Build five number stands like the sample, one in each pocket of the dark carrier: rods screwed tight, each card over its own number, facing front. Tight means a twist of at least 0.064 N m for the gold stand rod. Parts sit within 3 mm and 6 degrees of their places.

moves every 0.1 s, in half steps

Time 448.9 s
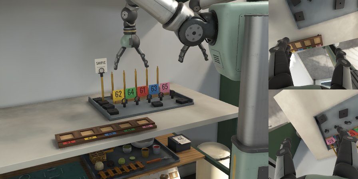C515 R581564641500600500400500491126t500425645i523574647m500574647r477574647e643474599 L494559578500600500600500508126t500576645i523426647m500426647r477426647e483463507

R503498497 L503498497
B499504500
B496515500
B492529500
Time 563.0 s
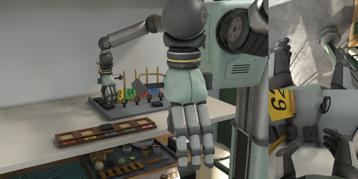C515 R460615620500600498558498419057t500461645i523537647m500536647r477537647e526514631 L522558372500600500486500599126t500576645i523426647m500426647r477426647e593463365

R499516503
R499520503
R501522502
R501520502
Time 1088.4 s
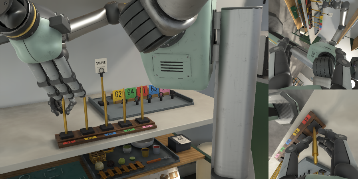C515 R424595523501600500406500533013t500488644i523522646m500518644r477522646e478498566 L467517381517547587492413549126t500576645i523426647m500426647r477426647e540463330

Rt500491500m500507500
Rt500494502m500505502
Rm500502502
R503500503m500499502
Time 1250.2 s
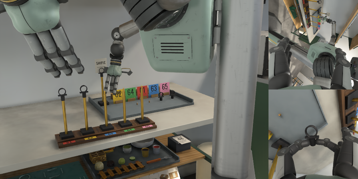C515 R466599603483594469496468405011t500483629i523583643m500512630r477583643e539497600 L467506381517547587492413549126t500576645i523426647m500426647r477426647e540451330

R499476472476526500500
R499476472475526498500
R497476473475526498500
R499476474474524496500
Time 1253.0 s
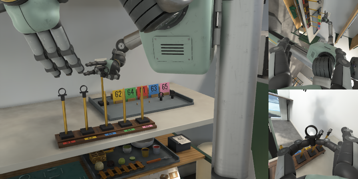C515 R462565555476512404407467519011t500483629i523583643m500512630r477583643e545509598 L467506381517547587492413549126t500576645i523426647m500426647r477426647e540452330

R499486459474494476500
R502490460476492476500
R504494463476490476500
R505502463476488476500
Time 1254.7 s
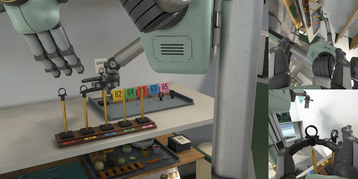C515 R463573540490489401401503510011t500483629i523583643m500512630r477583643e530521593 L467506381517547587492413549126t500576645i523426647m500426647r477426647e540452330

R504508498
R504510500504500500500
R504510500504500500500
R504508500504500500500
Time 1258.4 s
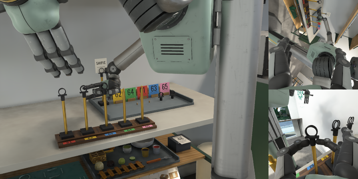C515 R464581540490492401400502510014t500482629i523583643m500514631r477583643e527523592 L467506381517547587492413549126t500576645i523426647m500426647r477426647e540452330

Rt500495500m500505500
hold
Rt500498500i500507496r500507496
Ri500513492r500513492
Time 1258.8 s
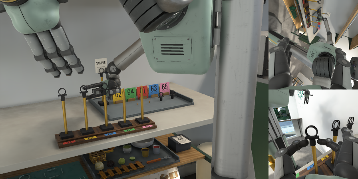C515 R464581540490492401400502510022t500478629i523584642m500518631r477584643e527523592 L467506381517547587492413549126t500576645i523426647m500426647r477426647e540452330

Ri500513491r500513491
Ri500511492r500512491
Ri500508494r500509493
Ri500506495
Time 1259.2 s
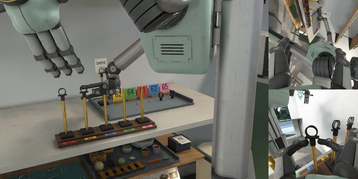C515 R464581540490492401400502510022t500479629i523600632m500519631r477599632e527523592 L467506381517547587492413549126t500576645i523426647m500426647r477426647e540452330

R500498500
Rr500501499
Ri500502498
hold
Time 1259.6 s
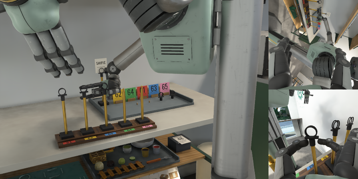C515 R464581540490492401400502510022t500479629i523601631m500519631r477601630e527523592 L467506381517547587492413549126t500576645i523426647m500426647r477426647e540452330

hold
Rr500502498
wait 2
R502500504
R502502510
R499500518
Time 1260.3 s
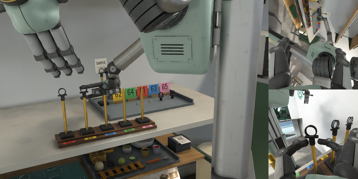C515 R464581541490492401400502510022t500479629i523601631m500519631r477601631e526522592 L467506381517547587492413549126t500576645i523426647m500426647r477426647e540452330

R497500528
R497496538501500502500
R499494546
R501494552505502507500
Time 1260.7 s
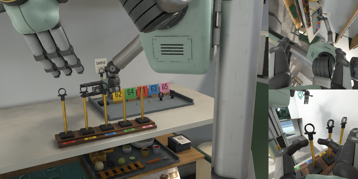C515 R463581549490493401400502510022t500479629i523601631m500519631r477601631e522520592 L467506381517547587492413549126t500576645i523426647m500426647r477426647e540452330

R503496556509504511500
R506498552514506518500
R506500543518506525500
R506502539521506528500
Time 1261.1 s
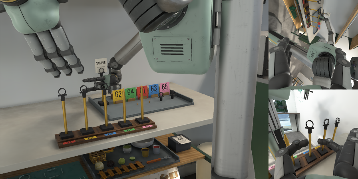C515 R463581560487501401402488513022t500479629i523601631m500519631r477601631e524515594 L467506381517547587492413549126t500576645i523426647m500426647r477426647e540452330

R505502535521506528500
R504502533520506526500
R505504531522504525500
R504502529524504524500
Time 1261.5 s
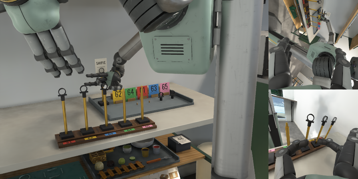C515 R464582568481514403407466513022t500479629i523601631m500519631r477601631e529511596 L467506381517547587492413549126t500576645i523426647m500426647r477426647e540452330

R505500526522504525500
R506500528522502525500
R505502526524500524500
R504500524527500525500
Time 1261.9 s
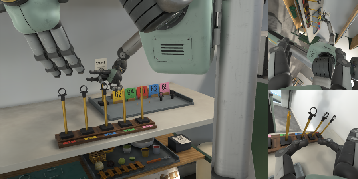C515 R464583574476526407415448507022t500479629i523601631m500519631r477601631e533506598 L467506381517547587492413549126t500576645i523426647m500426647r477426647e540452330

R504500524526498524500
R505500522523498523500
R504500520525496522500
R506500519526496524500
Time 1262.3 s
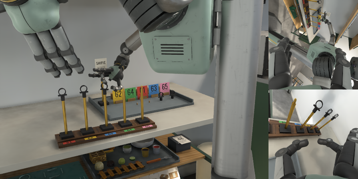C515 R465584579472539412426433494022t500479629i523601631m500519631r477601631e538500599 L467506381517547587492413549126t500576645i523426647m500426647r477426647e540452330

R504500520526496524500
R506500519527494521500
R504500520528492518500
R504500520526492519500e513490501
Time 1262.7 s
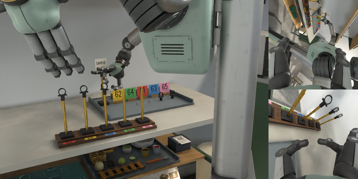C515 R466585584468551420438425477022t500479629i523601631m500519631r477601631e542495600 L467506381517547587492413549126t500576645i523426647m500426647r477426647e540452330

R506498519526490519500 Le499500498
R506500519527490517500
R504500518530488518500e518496501
R506498519529488516500
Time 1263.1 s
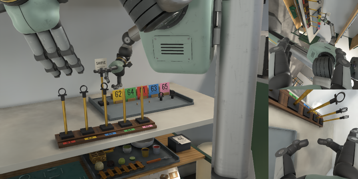C515 R466585588466562429451424457022t500479629i523601631m500519631r477601631e546494600 L467506381517547587492413549126t500576645i523426647m500426647r477426647e540452330

R509500520528486514500
R506500519526484515500e513498501
R506500519526486515500
R506500519527484512500
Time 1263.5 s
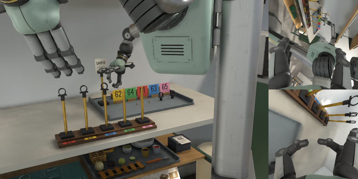C515 R468586593466571439465430438022t500479629i523601631m500519631r477601631e550494600 L467506381518547587492413549126t500576645i523426647m500426647r477426647e540453330

R504498520529482511500
R506502519528482509500
R506502519528482509500
R505500517526482508500
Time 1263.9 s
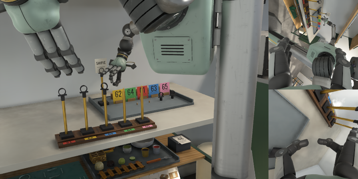C515 R469587598467581450480443421022t500479629i523601631m500519631r477601631e552492600 L467506381517547587492413549126t500576645i523426647m500426647r477426647e540453330

R508500518527480508500
R510502517527478506500
R510502517526478504500
R511502519526478504500
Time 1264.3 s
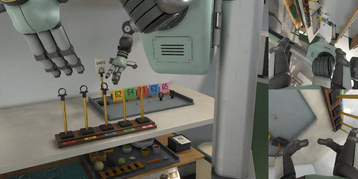C515 R470588602471588462496459409022t500479629i523601631m500519631r477601631e554491600 L467506381517547587492413549126t500576645i523426647m500426647r477426647e540453330

R512502521526478504500
R513502520524476500500
R512502521524476500500
R512504523523476498500
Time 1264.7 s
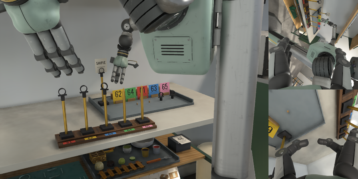C515 R473588608475593474513477404022t500479629i523601631m500519631r477601631e554491600 L467506381517547587492413549126t500576645i523426647m500426647r477426647e540453330

R515504524523474498500
R514502527523474497500e496506502 Le499500498
R517504528522474495500
R517508530521474493500
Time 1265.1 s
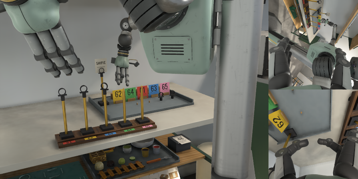C515 R476590614481597485531492405022t500479629i523601631m500519631r477601631e553491600 L467506381517547587492413549126t500576645i523426647m500426647r477426647e540453329

R513506534519476494500
R509508546514484496500
R505512557
R503510556
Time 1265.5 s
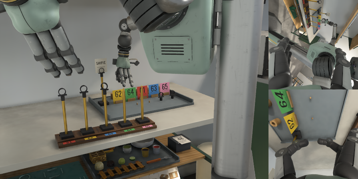C515 R478592624486599493543500410022t500479629i523601631m500519631r477601631e549491600 L467506381517547587492413549126t500576645i523426647m500426647r477426647e540453329

R500508550
R500504539
R499502529
R500500520
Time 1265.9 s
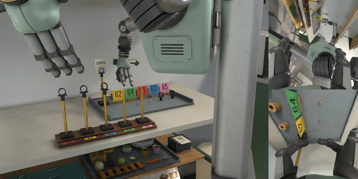C515 R477594633486599493543500410022t500479629i523601631m500519631r477601631e544491600 L467506381517547587492413549126t500576645i523426647m500426647r477426647e540453329

R500500511
hold
R503498501
R503498501
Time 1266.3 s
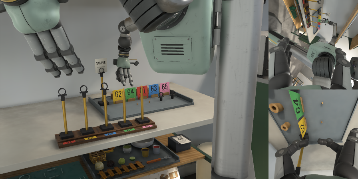C515 R477594635486599493543500410022t500479629i523601631m500519631r477601631e543492600 L467506381517547587492413549126t500576645i523426647m500426647r477426647e540453329

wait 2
Rt500500501m500501500
Rt500494507i500499501m500507506r500499501
Rt500480516i500491507m500523515r500491507
Rt500459517i500481512m500542516r500480512
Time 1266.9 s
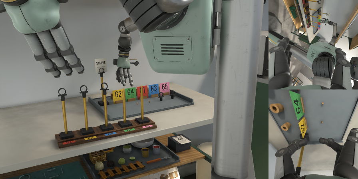C515 R477594635486599493543500410037t500472636i523598633m500527638r477599633e542492600 L467506381517547587492413549126t500576645i523426647m500426647r477426647e540453329

Rt500455510i500481512m500546509r500481512
Rt500468503i500482509m500532501r500482509
Rt500480497m500516498
hold
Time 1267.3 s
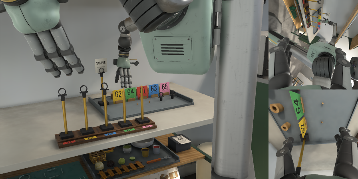C515 R477594635486599493543500410125t500429647i523576646m500572647r477576646e542492600 L467506381517547587492413549126t500576645i523426647m500426647r477426647e540453329

hold
R500498500t500500499i500497500m500498500r500497500
R498500505t500505500i500494500m500494500r500494500
R496504511t500508500i500492500m500492500r500492500
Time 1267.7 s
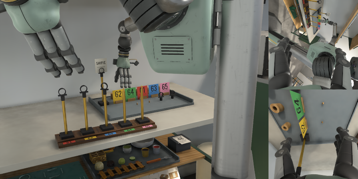C515 R477594636486599493543500410126t500428645i523571647m500571647r477571647e542492600 L467506381517547587492413549126t500576645i523426647m500426647r477426647e540453329

R495506513t500510500i500491500m500491500r500491500
R491508519t500510500i500490500m500490500r500490500
R490510526t500508500i500489500m500490500r500490500
R490516526t500506500i500489500m500490500r500489500
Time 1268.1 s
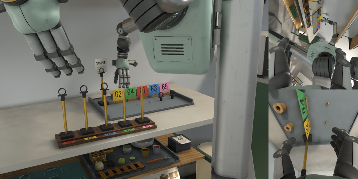C515 R475596640486599493543500410102t500439646i523559647m500559647r477559647e535493599 L467506381517547587492413549126t500576645i523426647m500426647r477426647e540453329

R492524521t500505500i500489500m500490500r500489500
R493534514t500506499i500489500m500490499r500489500
R498538505t500507499i500489500m500490499r500489500
R501536502t500508500i500488500m500490500r500488500
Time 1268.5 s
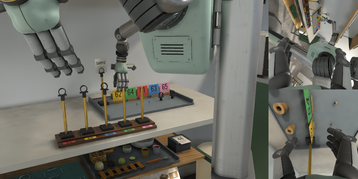C515 R473604644486599493543499410084t500445645i523545647m500547646r477546647e528498598 L467506381517547587492413549126t500576645i523426647m500426647r477426647e540453329

R503532501t500509500i500488500m500489500r500488500
R502526499t500509500i500488500m500488500r500488500
R501520497t500510500i500489500m500488500r500489500
R500510500t500510500i500488500m500488500r500488500
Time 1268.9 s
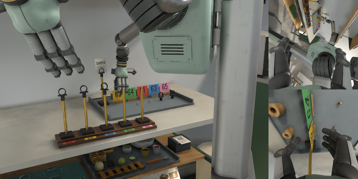C515 R473610644486599493543500410061t500455645i523532647m500534647r477532647e526501597 L467506381517547587492413549126t500576645i523426647m500426647r477426647e540453329

R500504500t500509500i500488500m500488500r500488500
Rt500510500i500494500m500490500r500494500
R502500499t500511500i500495500m500495500r500495500
Rt500512500m500497500
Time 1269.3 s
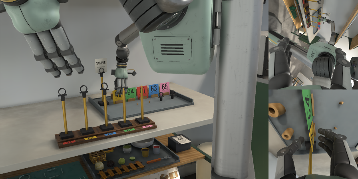C515 R473611644486599493543500410039t500466645i523522647m500522647r477522647e525502597 L467506381517547587492413549126t500576645i523426647m500426647r477426647e540453329

Rt500513500m500498500
Rt500503499i500498500m500497500r500498500
Rt500505498i500497499m500496499r500497499
Rt500503500i500500499m500499500r500500499
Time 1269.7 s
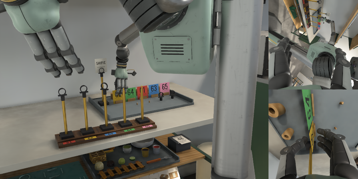C515 R473611644486599493543500410027t500474645i523519647m500519646r477519647e525502597 L467506381517547587492413549126t500576645i523426647m500426647r477426647e540453329

Rt500504499i500499499r500499499
Rt500507498i500498499m500498499r500498499
Rt500501500i500501500m500501500r500501500
Ri500500501m500499500r500500501
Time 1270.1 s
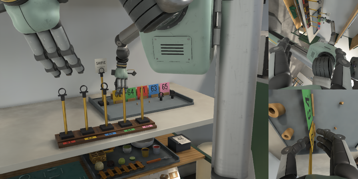C515 R473611644486599493543500410021t500479644i523518646m500518646r477518646e525502597 L467506381517547587492413549126t500576645i523426647m500426647r477426647e540453329

Rt500502501i500497501m500497501r500497501
hold
Rt500504500i500495500m500495500r500495500
Rt500504500i500495500m500495500r500495500
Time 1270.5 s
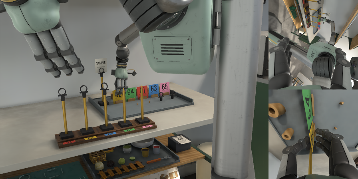C515 R473611644486599493543500410015t500482644i523514647m500514647r477514647e525502597 L467506381517547587492413549126t500576645i523426647m500426647r477426647e540453329

Rt500504500i500495500m500495500r500495500
Rt500504500i500495500m500495500r500495500
Rt500504501i500495500m500495500r500495500
Rt500504501i500495500m500494500r500495500
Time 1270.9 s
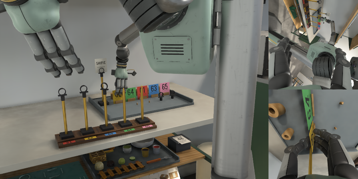C515 R473611644486599493543500410005t500486645i523508647m500508647r477509647e525502597 L467506381517547587492413549126t500576645i523426647m500426647r477426647e540453329

Rt500504500i500495500m500495500r500495500
Rt500506500r500496500
Rt500506500
Rt500503499i500498499m500498499r500499499
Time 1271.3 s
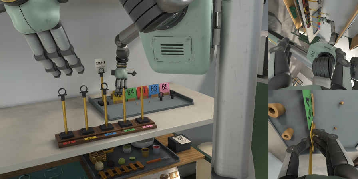C515 R473611644486599493543500410000t500489646i523506647m500506647r477506647e525502597 L467506381517547587492413549126t500576645i523426647m500426647r477426647e540453329

Rt500506497i500496498m500495498r500496498
Rt500509495i500494497m500493497r500494497
Rt500510495m500493497
Rt500511495i500493498m500492497r500494498
hold
Ri500493497m500493497
hold
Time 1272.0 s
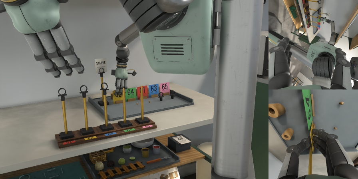C515 R473611644486599493543500410000t500490645i523504647m500504647r477504647e525502597 L467506381517547587492413549126t500576645i523426647m500426647r477426647e540453329

hold
R502494499
R502490499
R502482499
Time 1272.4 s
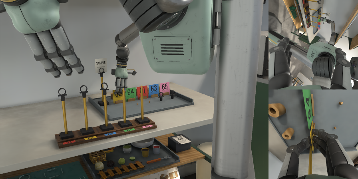C515 R473610644486599493543500410000t500490645i523504647m500504647r477504647e526502597 L467506381517547587492413549126t500576645i523426647m500426647r477426647e540453329

R502474499
R501464497
R505460496
R507458486
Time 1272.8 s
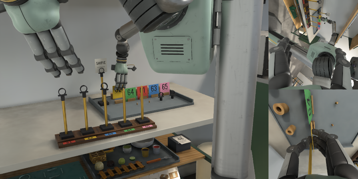C515 R473603644486599493543500410000t500490645i523504646m500504647r477505647e529498598 L467506381517547587492413549126t500576645i523426647m500426647r477426647e540453329

R508458474
R511460456
R513460440
R505460432
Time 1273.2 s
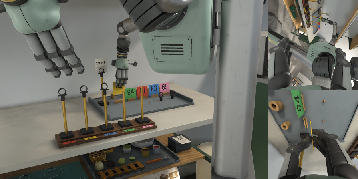C515 R475594634485599493543500409000t500490645i523504646m500504647r477505647e540493600 L467506381517547587492413549126t500576645i523426647m500426647r477426647e540453329

R493462433
R484464433
R479464433
R478464431
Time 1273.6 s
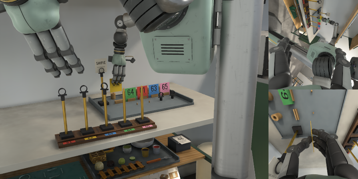C515 R471587619485599493543500410000t500490645i523504646m500504647r477505647e547491600 L467506381517547587492413549126t500576645i523426647m500426647r477426647e540453329

R480464430500502500500i500495498r500494497
R480462430
R479462428
R478462431
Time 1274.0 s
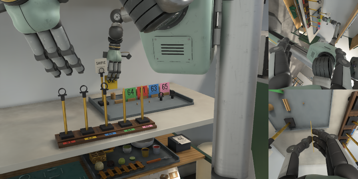C515 R467579604485599494542501409000t500490645i523504647m500504647r477504646e547489600 L467506381517547587492413549126t500576645i523426647m500426647r477426647e540453329

R476466432
R477466429497502499500e478482499
R479464428
R480464430
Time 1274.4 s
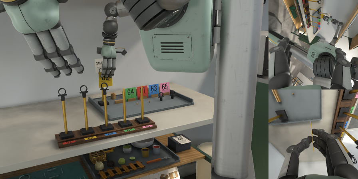C515 R461571589486599493541500409000t500490645i523504647m500504647r477504646e543486600 L467506381517547587492413549126t500576645i523426647m500426647r477426647e539451329

R481466432
R482464434
R480466435500502500500e467474495
R478466435e461464491
